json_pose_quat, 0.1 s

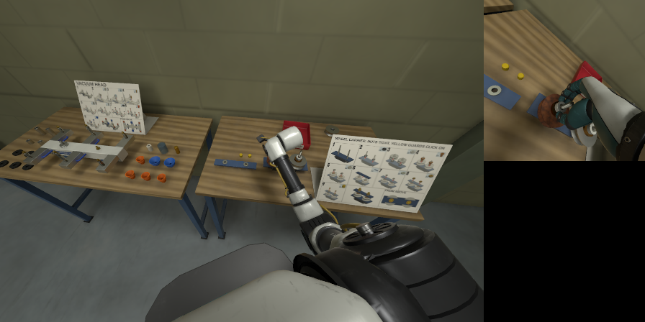R 499 -387 103, 0 0 -100, 88 -47 0, 18, tips 15 29 124, 24 64 125, 7 62 125, -10 43 56, -22 42 51. Base. Head -22 50. Camera 63 -33 692, 59 -24 -77, -37 -93 0
{"arm": {"position": [0.499, -0.387, 0.103], "rotation": [0.002, 0.857, 0.515, 0.000], "gripper": 0.018, "thumb": [0.015, 0.029, 0.124], "index": [0.024, 0.064, 0.125], "middle": [0.007, 0.062, 0.125], "ring": [-0.010, 0.043, 0.056], "little": [-0.022, 0.042, 0.051]}, "base": [0.000, 0.000, 0.000], "head": [-0.384, 0.872]}

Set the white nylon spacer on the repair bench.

{"arm": {"position": [0.499, -0.387, 0.104], "gripper": 0.003, "thumb": [0.015, 0.038, 0.122], "index": [0.023, 0.060, 0.124], "middle": [0.006, 0.057, 0.124], "ring": [-0.011, 0.042, 0.056], "little": [-0.021, 0.041, 0.051]}}
